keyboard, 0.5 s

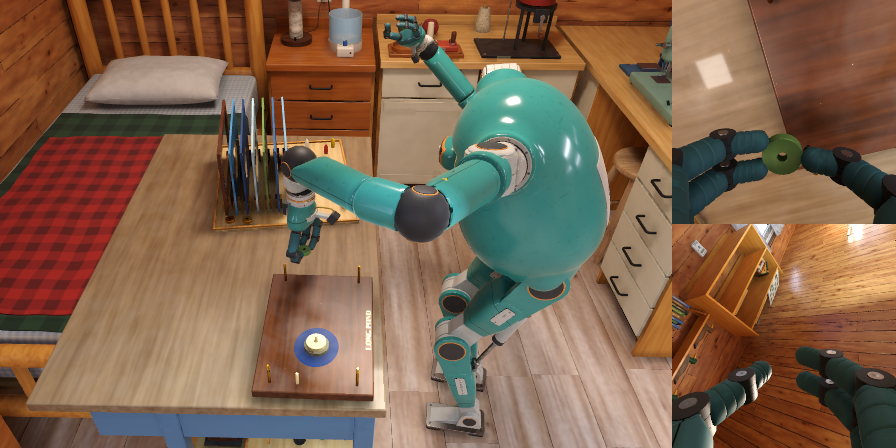R 174 573 1666, -55 -56 -62, 83 -46 -33, 19, tips 0 -19 145, 12 18 147, -12 18 147. L -69 834 946, 1 100 0, -36 0 -93, 23, tips 0 21 129, 12 -19 131, -12 -19 131. Base. Camera 1765, 0 62 78, 100 0 0

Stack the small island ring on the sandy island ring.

L> d7 f13 s131 x14
